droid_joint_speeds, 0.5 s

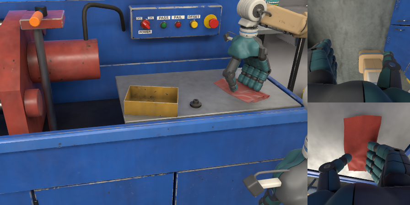R joints 12 35 98 -144 109 -8, 444 -415 37, -3 -1 -100, -96 -29 3, 47, tips 0 -36 180, 43 36 183, 14 36 183, -14 36 183, -43 36 183. L joints 50 12 49 14 -97 96, 660 242 47, 0 0 -100, 0 -100 0, 156, tips 0 97 180, 43 -93 183, 14 -93 183, -14 -93 183, -43 -93 183. Torso joints 561. Camera 968 536 495, -18 -87 -46, -98 20 1

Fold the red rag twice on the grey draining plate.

[-0.01, -0.03, -0.02, -0.03, -0.02, -0.02, 0.71, 0.000, -0.005, 0.000, 0.000, 0.003, 0.000, 0.000, 0.003, 0.000, 0.000, 0.003, 0.000, 0.000, 0.003, 0.000, 0.00, 0.00, 0.00, 0.00, 0.00, 0.00, 0.00, 0.000, 0.000, 0.000, 0.000, 0.000, 0.000, 0.000, 0.000, 0.000, 0.000, 0.000, 0.000, 0.000, 0.000, 0.000, 0.000]
